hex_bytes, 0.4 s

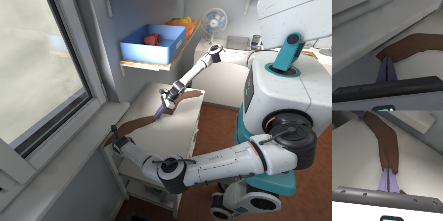R -87 744 777, -57 81 -13, -23 0 97, 3. L -314 745 558, -46 71 53, 76 0 65, 2. Base. Camera 1545, -2 66 75, 100 2 0

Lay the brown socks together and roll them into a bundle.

72E70E4608008E380CFB684F9534E57668A5885FFF800800800
